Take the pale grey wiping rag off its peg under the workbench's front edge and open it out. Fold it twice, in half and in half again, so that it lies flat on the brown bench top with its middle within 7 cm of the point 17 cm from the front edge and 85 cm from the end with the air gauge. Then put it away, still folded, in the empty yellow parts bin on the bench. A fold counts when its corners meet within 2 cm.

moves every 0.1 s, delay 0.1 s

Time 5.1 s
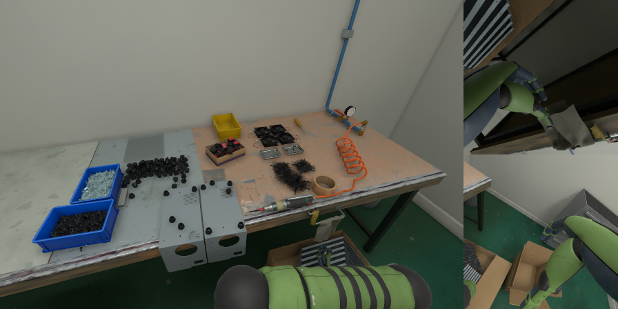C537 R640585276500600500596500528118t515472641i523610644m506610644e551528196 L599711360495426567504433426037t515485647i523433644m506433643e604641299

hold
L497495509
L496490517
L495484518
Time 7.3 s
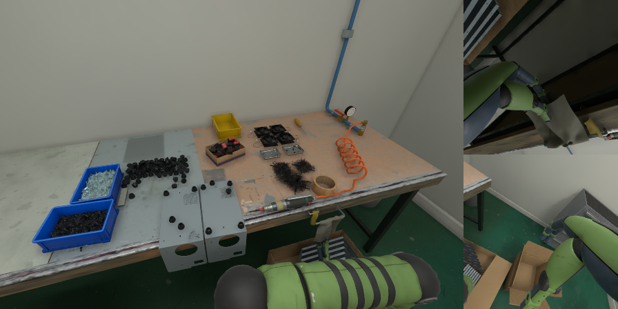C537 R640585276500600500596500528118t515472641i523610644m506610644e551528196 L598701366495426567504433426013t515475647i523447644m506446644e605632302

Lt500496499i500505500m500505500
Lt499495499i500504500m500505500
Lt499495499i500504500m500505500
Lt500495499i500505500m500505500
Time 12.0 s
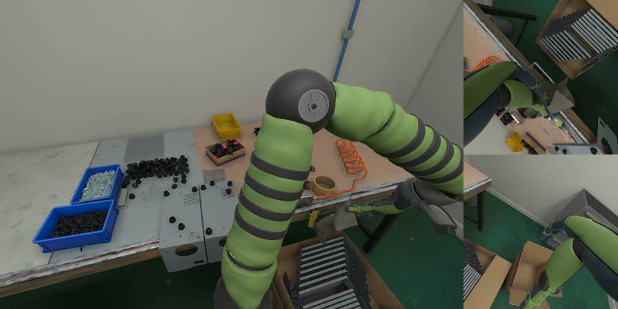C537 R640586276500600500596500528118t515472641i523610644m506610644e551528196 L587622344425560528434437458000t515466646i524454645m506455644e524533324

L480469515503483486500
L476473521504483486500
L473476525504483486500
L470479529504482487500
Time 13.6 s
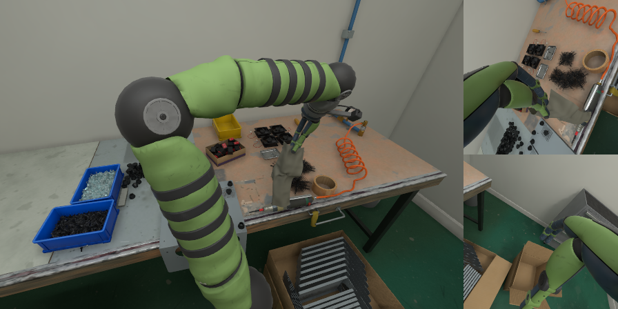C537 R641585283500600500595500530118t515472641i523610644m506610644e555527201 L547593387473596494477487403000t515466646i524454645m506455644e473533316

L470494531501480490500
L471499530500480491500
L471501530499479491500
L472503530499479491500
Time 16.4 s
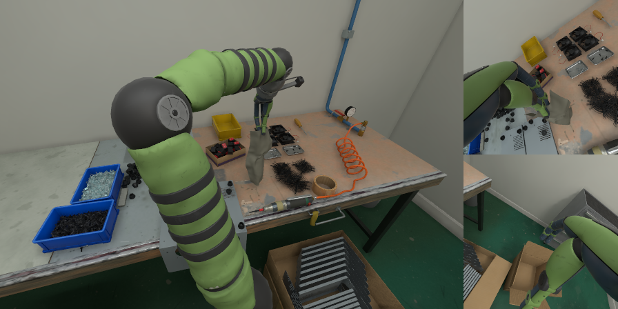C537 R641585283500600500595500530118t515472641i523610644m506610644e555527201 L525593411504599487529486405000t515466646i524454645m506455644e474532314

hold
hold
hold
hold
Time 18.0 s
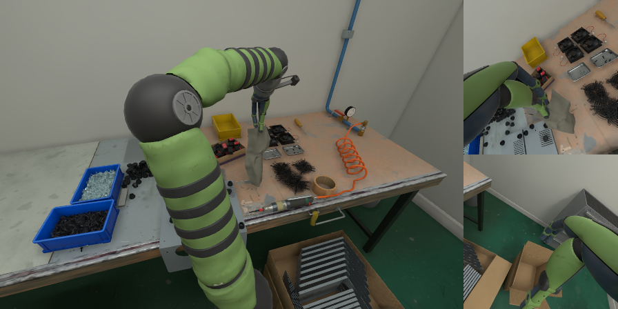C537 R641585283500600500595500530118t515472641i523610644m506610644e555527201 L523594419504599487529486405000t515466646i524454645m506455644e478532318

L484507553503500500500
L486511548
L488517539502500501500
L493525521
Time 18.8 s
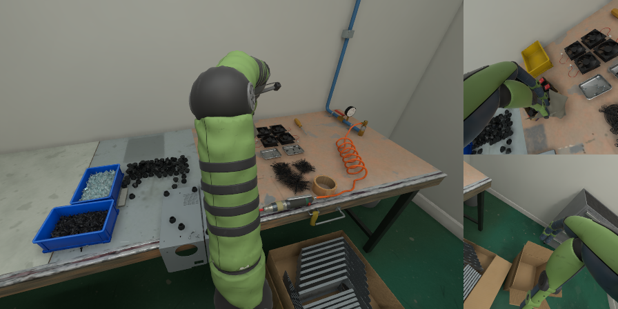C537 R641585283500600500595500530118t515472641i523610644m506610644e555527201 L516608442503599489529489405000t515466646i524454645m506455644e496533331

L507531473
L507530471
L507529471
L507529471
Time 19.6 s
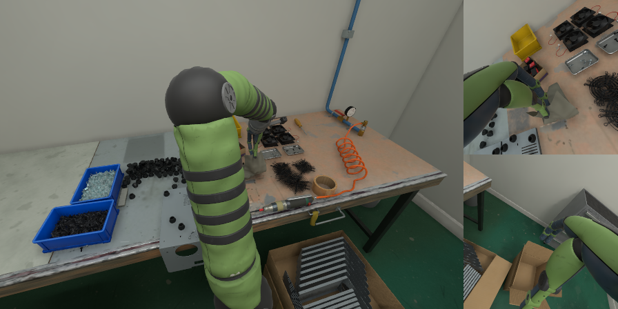C537 R641585283500600500595500530118t515472641i523610644m506610644e555527201 L521630423503599490529489405000t515466646i524454645m506455644e488531325

L507526473
L507525473
L507525474
L506525473
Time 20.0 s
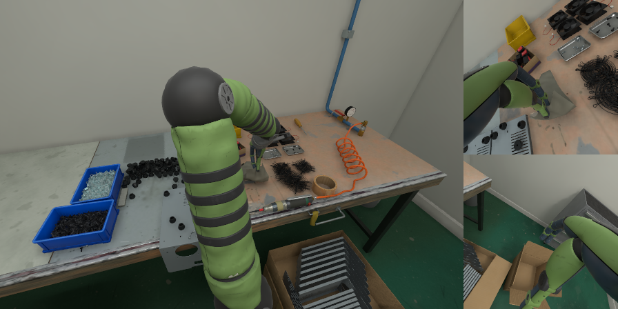C537 R641585283500600500595500530118t515472641i523610644m506610644e555527201 L524640414503599490529489405000t515466646i524454645m506455644e488531324

L507524473
L506523474
L506522476
L505519479
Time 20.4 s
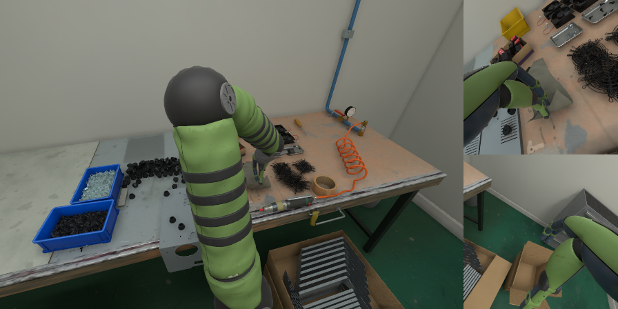C537 R641585283500600500595500530118t515472641i523610644m506610644e555527201 L527649405503599490529489405000t515466646i524454645m506455644e489531324

L504516482
L504514484
L503513486
L502508490
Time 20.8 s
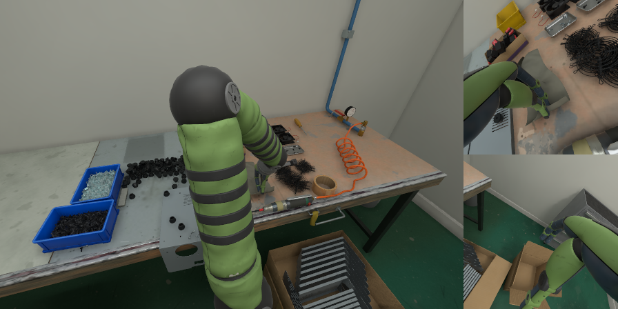C537 R641585283500600500595500530118t515472641i523610644m506610644e555527201 L529656398503599490529489405000t515466646i524454645m506455644e490531325

hold
hold
hold
hold
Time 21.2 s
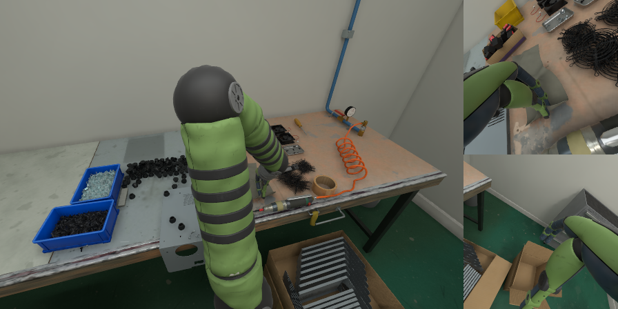C537 R641585283500600500595500530118t515472641i523610644m506610644e555527201 L530658396503599490529489405000t515466646i524454645m506455644e491531326

hold
hold
L499499500
hold
hold
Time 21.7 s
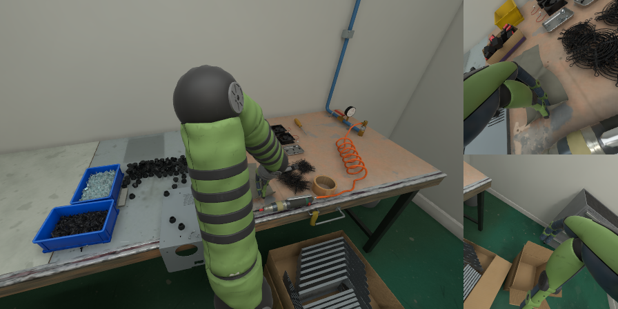C537 R641585283500600500595500530118t515472641i523610644m506610644e555527201 L530658396503599490529489405000t515466646i524454645m506455644e491531326

hold
L500499499
Lt500494500i499503498m500500499
Lt500503501i499494499m500492500
Lt500510501i500488499m500488500
Lt500512500i499488499m500489499
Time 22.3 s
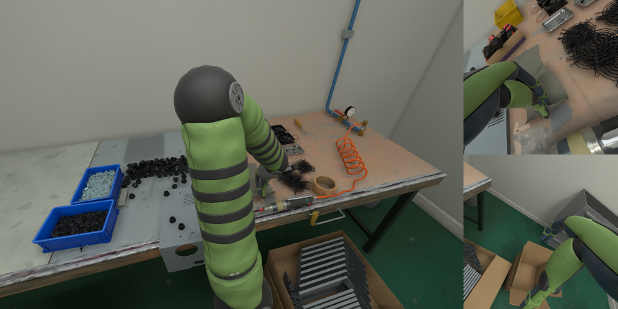C537 R641585283500600500595500530118t515472641i523610644m506610644e555527201 L530658396503599490529489405001t515467646i523451644m506450644e491531326

Lt500508500m500494500
Li500498500
hold
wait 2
L499486500t500502500i500498500m500498500
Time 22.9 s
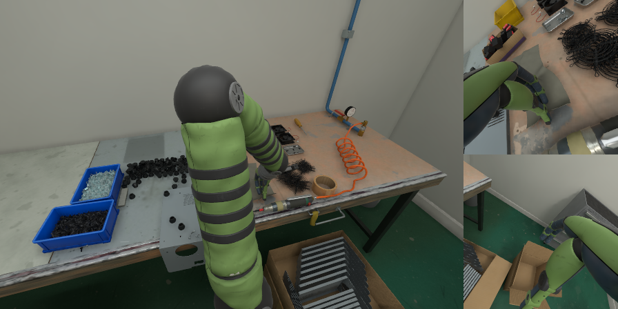C537 R641585283500600500595500530118t515472641i523610644m506610644e555527201 L530658396503599490529489405020t515477647i523442643m506441644e491531326

L498473503
L495460511501502500500e473501483
L491457520501503500500
L486461530501505500500
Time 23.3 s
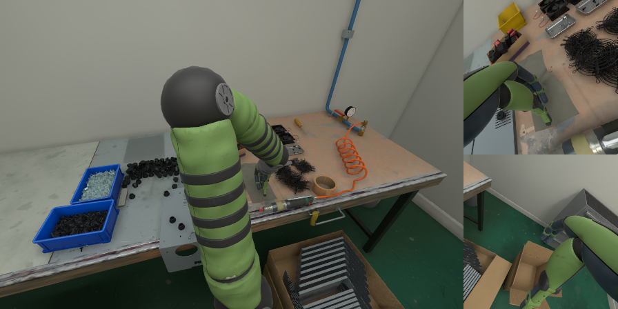C537 R641585283500600500595500530118t515472641i523610644m506610644e555527201 L529651398503599490529490405024t515479647i523440643m506440644e486531322

L483469535501506500500
L485478533501506500500
L488484526501505500500
L493491515501503500500
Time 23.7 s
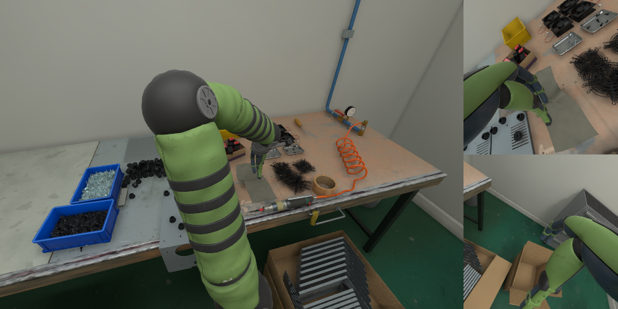C537 R641584283500600500595500530118t515472641i523610644m506610644e555527201 L524639409502600491523490403024t515479647i523440643m506440644e482531320

hold
L499498500
hold
hold
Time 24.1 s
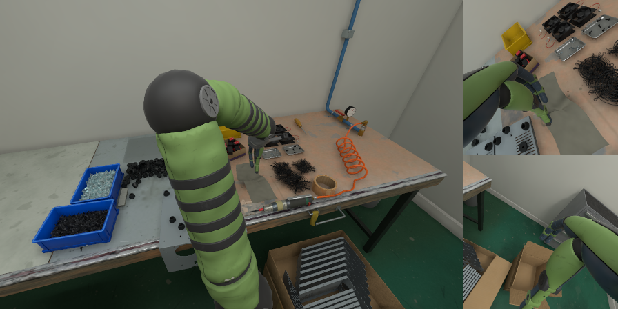C537 R641584283500600500595500530118t515472641i523610644m506610644e555527201 L522637413502600491520491402024t515479647i523440643m506440644e482531321

hold
hold
L498504510
L495509522
L492516536500501500500
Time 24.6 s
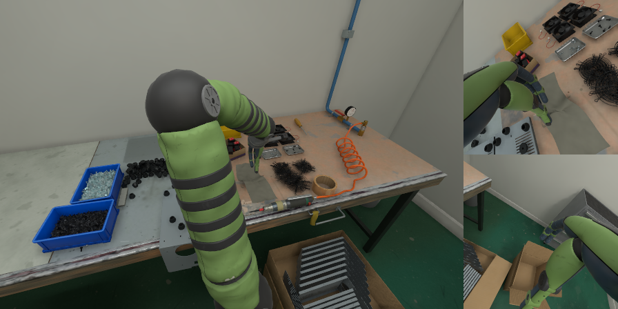C537 R641584283500600500595500530118t515472641i523610644m506610644e555527201 L522638415502600491520491402024t515479647i523440643m506440644e483531321

L491519543
L490520548
L490520550501501500500
L490520548
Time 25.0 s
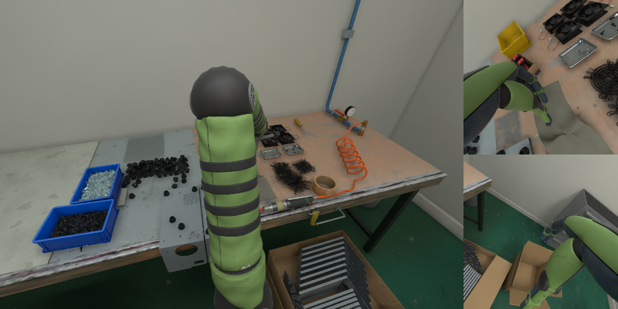C537 R641584283500600500595500530118t515472641i523610644m506610644e555527201 L518645430502600490519490402024t515479647i523440643m506440644e496533332

L490519544
L491519534
L494518523
L497518512
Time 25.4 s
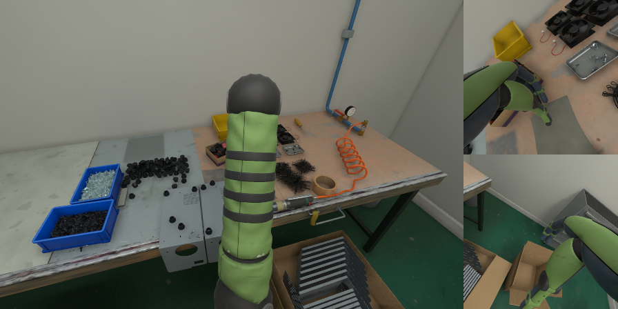C537 R640585277500600500596500527118t515472641i523610644m506610644e551527196 L518653442502600491516490402024t515479647i523440643m506440644e510539342

L499517505
L499517501
L499516499
L499512499
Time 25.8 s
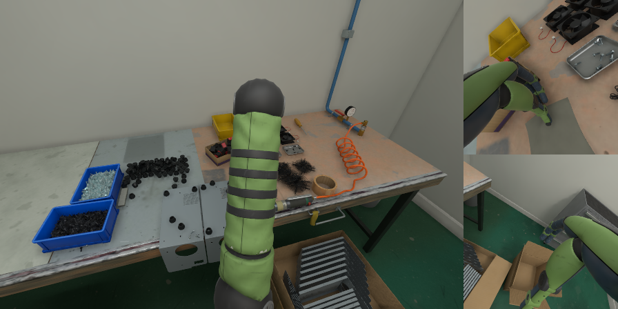C537 R641584283500600500595500530118t515472641i523610644m506610644e555527201 L514659448502600491518491402024t515479647i523440643m506440644e513543350

Lm499498500
Li500498501
hold
hold
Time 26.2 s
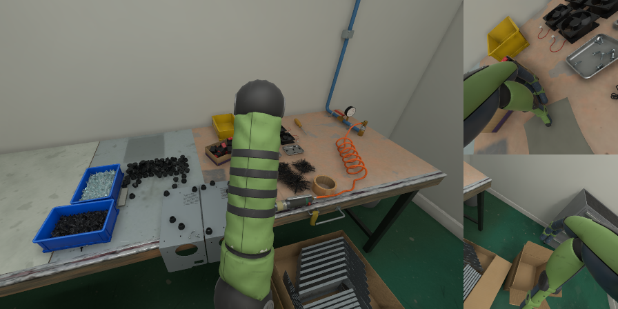C537 R638586277500600500596500527118t515472641i523610644m506610644e549528197 L515661445502600491515491402025t514480647i523441643m506439643e512545349

Lt501498500i500497502
Lt501497500i500500501m500501501
L499504497t501495500i500503501m501504501
L499503497t501500500
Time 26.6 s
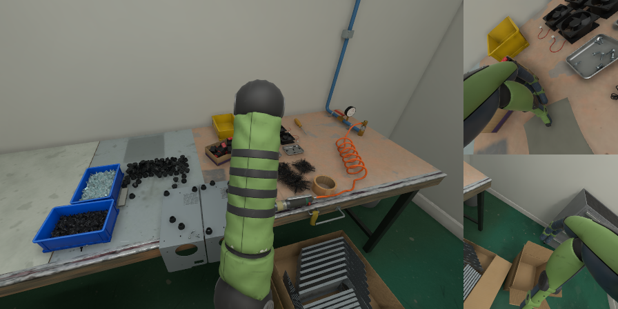C537 R638586277500600500596500527118t515472641i523610644m506610644e549528197 L515661445502600492515491402024t514480647i523441643m506440644e512545349

L500502497i500504500m500505500
Lt500501500i500504500m500505500
Li500504500m500505500
Li500504500m500505500
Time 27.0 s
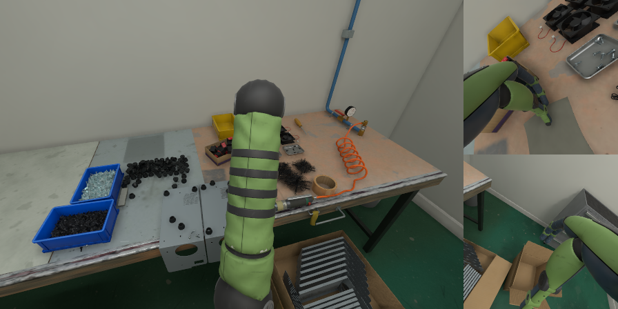C537 R641584283500600500595500530118t515472641i523610644m506610644e555527201 L514659448502600491518491402017t514479647i523447644m506447644e513544351

L499502497i500504500m500506500
Li500504500m500506500
Li500504500m500506500
Li500504500m500506500
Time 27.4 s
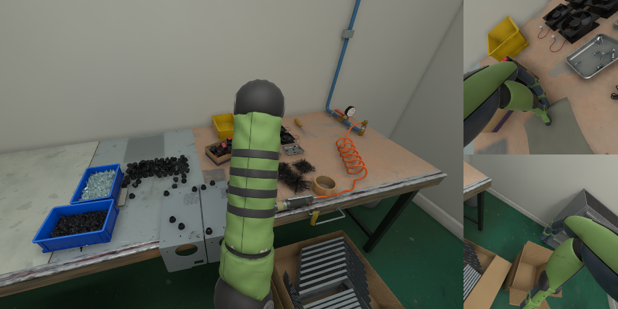C537 R641584283500600500595500530118t515472641i523610644m506610644e555527201 L514659448502600491518491402011t514479647i523452644m506454644e513544351

Li500505500
Li500505500
Li500505500
Lt501496500i500501499m500502499
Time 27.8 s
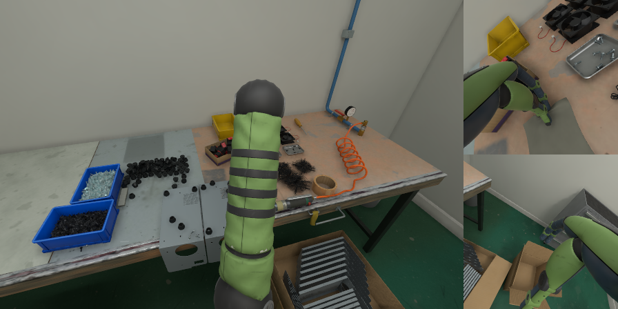C537 R641584283500600500595500530118t515472641i523610644m506610644e555527201 L514659448502600491518491402005t514479647i523457644m506459644e513544351

Lt501491500i499502498m500503498
Lt501488500i499503497m500504498
L500497497
L501488495t501490500i499503499
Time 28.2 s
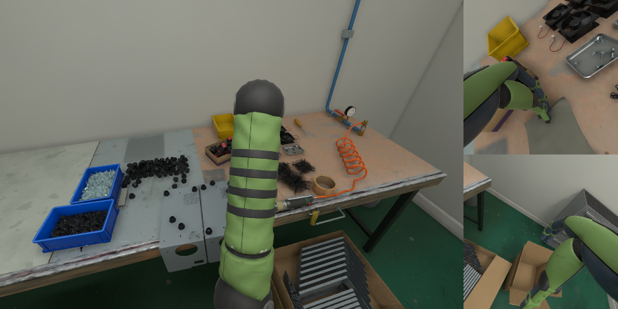C537 R641584283500600500595500530118t515472641i523610644m506610644e555527201 L514659448502600491518491402000t515474646i522460642m506461643e513544351

L501479492
L502471490i499504499
L501475492m499502499
L501485495
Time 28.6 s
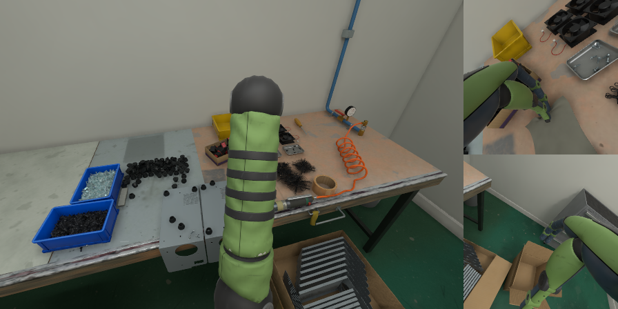C537 R641584283500600500595500530118t515472641i523610644m506610644e555527201 L515652445502600491518491402000t515473646i523460643m507461643e511541347

Lt500491500
hold
L499498499i498505498
hold
hold
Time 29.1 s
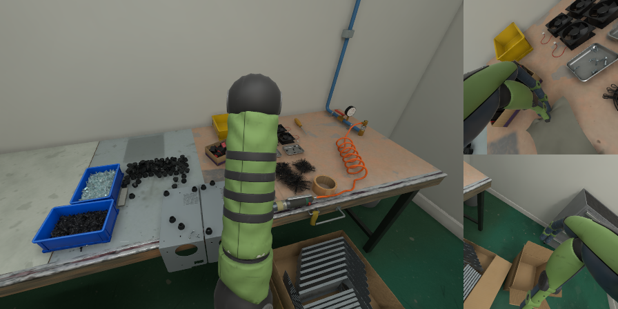C537 R641584283500600500595500530118t515472641i523610644m506610644e555527201 L515650445502600491518491402000t515472647i523459643m506461643e510539345

hold
L503489489
L506479478
L510471467500501500500
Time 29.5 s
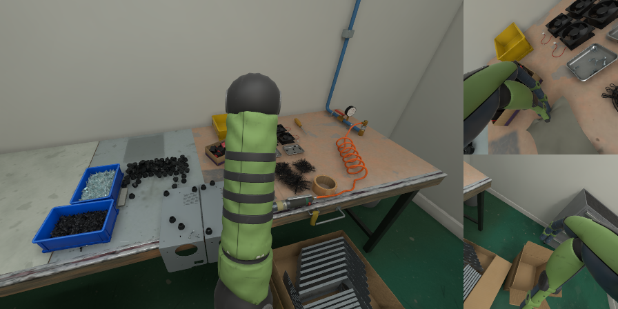C537 R640585277500600500596500527118t515472641i523610644m506610644e551527196 L519649440502600491516491402000t515472647i522460643m506461643e510539341

L511471462
L512475459
L512480457499501500500
L513491455
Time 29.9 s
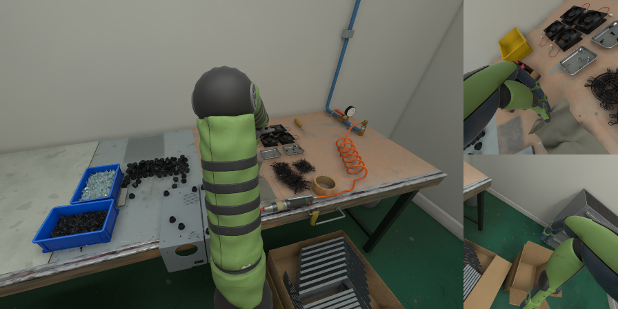C537 R641584283500600500595500530118t515472641i523610644m506610644e555527201 L520639430502600491518491402000t515472647i522460643m506461643e497533332

L514501455497501500500
L514511455
L513517456496500499500
L512524458
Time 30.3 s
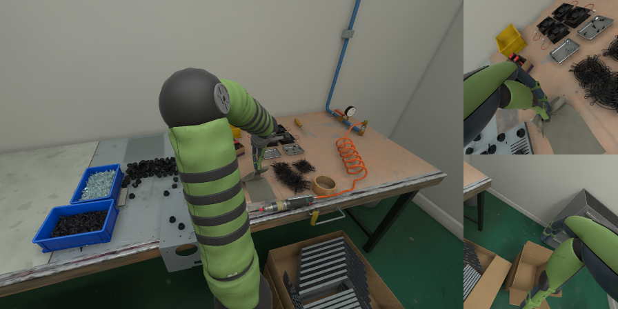C537 R641584283500600500595500530118t515472641i523610644m506610644e555527201 L526640415502599489517489402000t515472647i522460643m506461643e486532325

L511528462
L510530468499500500500
L508529475
L505525482499500500500
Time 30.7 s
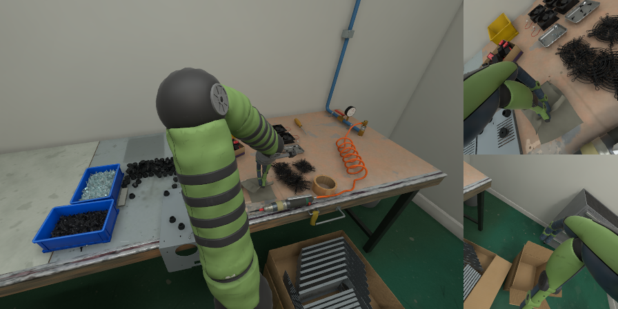C537 R641584283500600500595500530118t515472641i523610644m506610644e555527201 L530650402503599487517487402000t515472647i522460643m506461643e486531324

L503521488
L501513494
L500505497
hold
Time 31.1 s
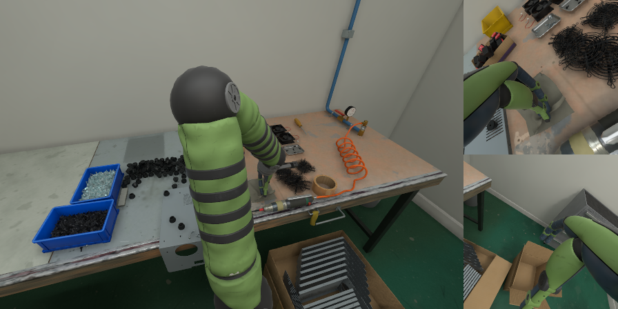C537 R641584283500600500595500530118t515472641i523610644m506610644e555527201 L531657398502599486517486402000t515472647i522460643m506461643e490531326

hold
L500499499
Li499504498
Lt501494500i500500499m500497500
Lt500499500i501491500m500489500
Lt500502500i501485501m500485501
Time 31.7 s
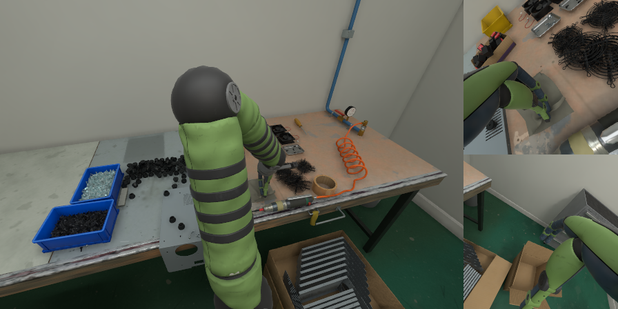C537 R641584283500600500595500530118t515472641i523610644m506610644e555527201 L531657398503599486517486402000t515472647i523459643m506460643e490531326

Lt500504500i500486501m500486501
Li500492501m500493501
Li500498500
hold
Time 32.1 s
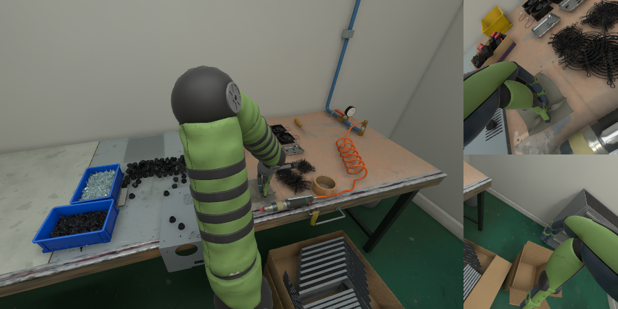C537 R641584283500600500595500530118t515472641i523610644m506610644e555527201 L531657398503599486517486402015t515474647i523443644m506444644e490531326

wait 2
L499486500
L499473502
L498461508502499500500
L497459514503497500500
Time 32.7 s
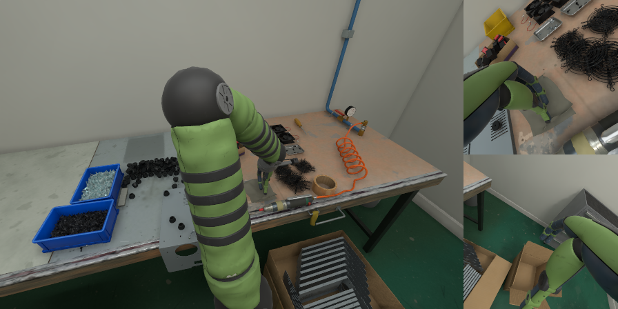C537 R641584283500600500595500530118t515472641i523610644m506610644e555527201 L531652399503599486517486402016t515474647i523444644m506444644e487531324

L497465518504496501500
L497475517504496501500
L498486511
hold
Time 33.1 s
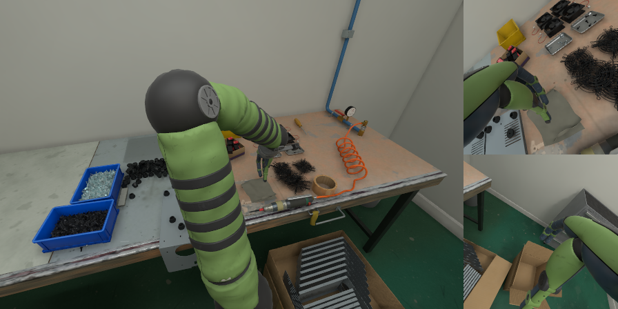C537 R641584283500600500595500530118t515472641i523610644m506610644e555527201 L530641405502600491521491403016t515474647i523444644m506444644e483531321

hold
L499499500
hold
L500500498t500503500i500497500m500497500
L501507490500498500500t500506500i500494500m500494499
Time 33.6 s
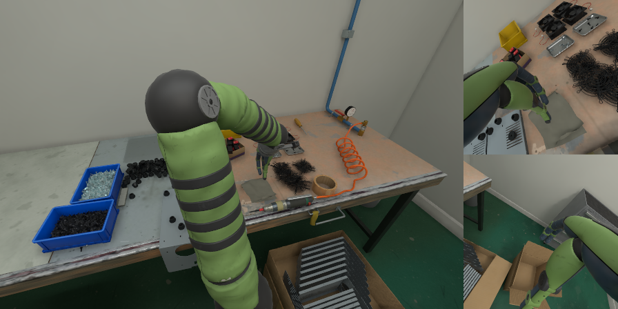C537 R641584283500600500595500530118t515472641i523610644m506610644e555527201 L530640406502600492522491403016t515474647i523444644m506444644e483531321

L502515482499496500500i500495500
L502523475499495500500m500497500
L503527473499495500500
L502526477499496499500
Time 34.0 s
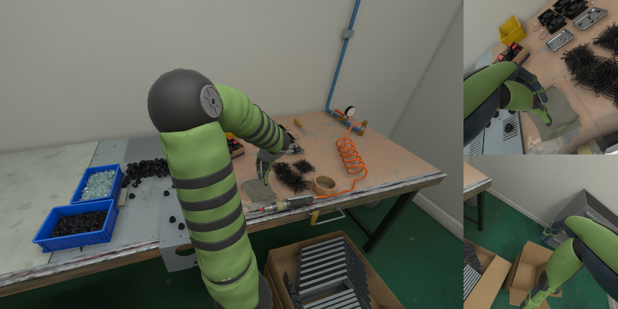C537 R641584283500600500595500530118t515472641i523610644m506610644e555527201 L531644401502600491525491404027t515480647i523438644m506438643e484531321

L502522484499497499500
L500519491
L500518495500499500500
L500518497
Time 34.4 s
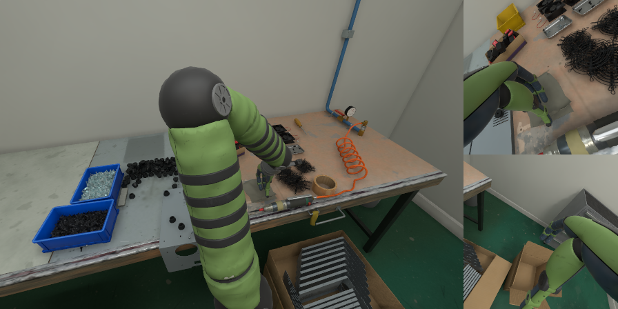C537 R641584283500600500595500530118t515472641i523610644m506610644e555527201 L532653395504599490529489405027t515480647i523438644m506438644e487531323

L500516499
L500510499
hold
hold
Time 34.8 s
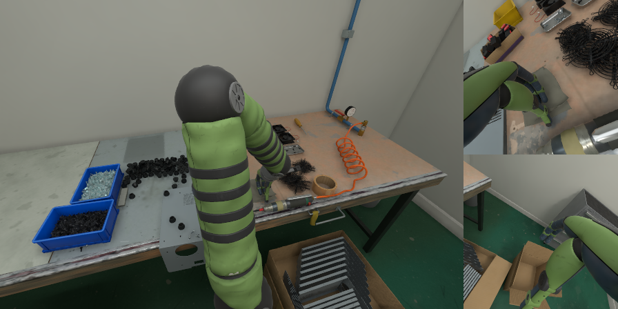C537 R641584283500600500595500530118t515472641i523610644m506610644e555527201 L532659395503599490529490405026t515480647i523439643m506439643e492531326

hold
Lt500495500i500503501m500504501
hold
Lt500495500i500503501m500504501
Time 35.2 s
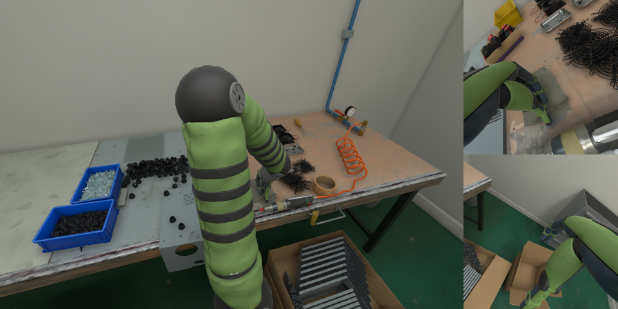C537 R641584283500600500595500530118t515472641i523610644m506610644e555527201 L532659395503600491529490405021t515478647i523442643m506441643e492531327

Lt500495499i500504500m500505500
Li500504500m500505500
Lt500495500i500504501m500505500
Lt500495500i500503501m500504501
